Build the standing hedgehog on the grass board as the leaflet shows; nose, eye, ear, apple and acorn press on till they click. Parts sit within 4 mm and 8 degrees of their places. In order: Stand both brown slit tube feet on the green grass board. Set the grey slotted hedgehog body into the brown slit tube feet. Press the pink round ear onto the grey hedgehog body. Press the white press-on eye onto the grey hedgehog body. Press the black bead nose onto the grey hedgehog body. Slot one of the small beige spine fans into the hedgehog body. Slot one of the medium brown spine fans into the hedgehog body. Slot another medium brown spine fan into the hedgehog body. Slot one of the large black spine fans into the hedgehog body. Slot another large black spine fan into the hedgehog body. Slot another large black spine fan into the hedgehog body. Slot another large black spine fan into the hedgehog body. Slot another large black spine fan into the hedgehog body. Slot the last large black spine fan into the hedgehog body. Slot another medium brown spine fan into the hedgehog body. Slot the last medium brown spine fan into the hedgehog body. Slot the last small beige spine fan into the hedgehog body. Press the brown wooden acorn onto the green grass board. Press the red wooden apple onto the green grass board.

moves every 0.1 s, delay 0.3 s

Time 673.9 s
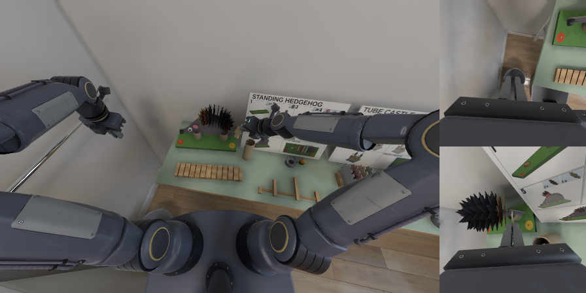C555 R525627368452568556579561494002e584539281 L399613343488598516599514492007e420533260 E500554

R491507506501500503500
hold
R500501499
hold
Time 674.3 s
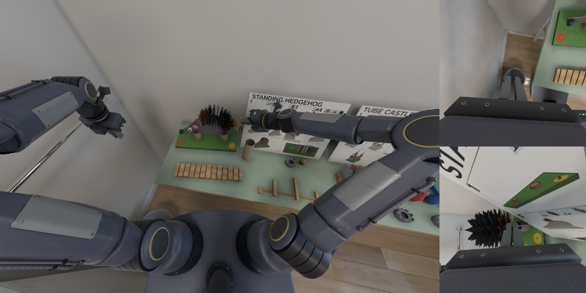C555 R525629381439556556566575495002e597553292 L399613343488598516599514492007e420533260 E500554

hold
R496502499500501499500
R491505500501502499500
R489507500
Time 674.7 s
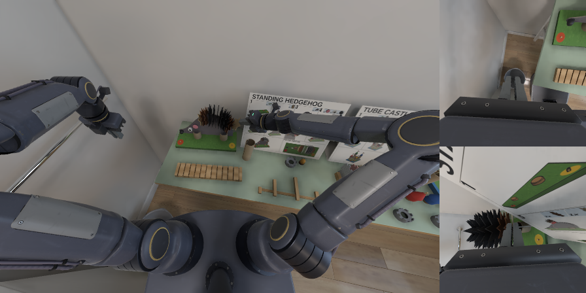C555 R524630381439556556565576496002e598555294 L399613343488598516599514492007e420533260 E500554

R490507500
R494504499
R498501499
hold
